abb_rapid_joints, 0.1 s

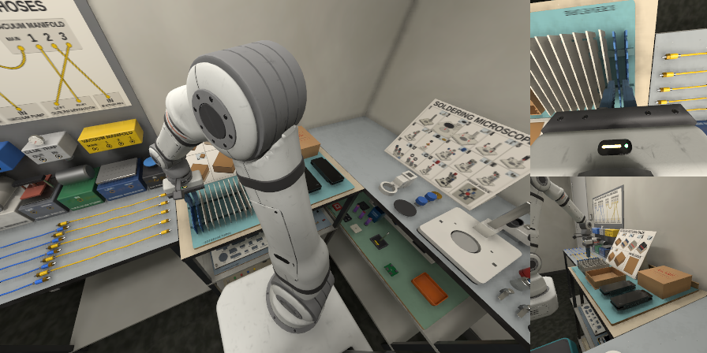R joints -29 14 118 0 49 29, 439 211 92, 0 -1 -100, 0 100 -1, 13. Torso joints 380. Base. Head -23 46. Camera -2 119 612, 64 -27 -72, -39 -92 0
MoveAbsJ [-29.2,13.5,117.5,-0.3,49.2,29.4], vmax, fine, tool0;
g_MoveTo 13.1;
Set_torso [380.0];
Set_base [0.0,0.0,0.0];
Set_head [-22.9,46.4];

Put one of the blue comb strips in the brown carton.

MoveAbsJ [-30.2,14.6,117.0,0.0,48.5,30.2], vmax, fine, tool0;
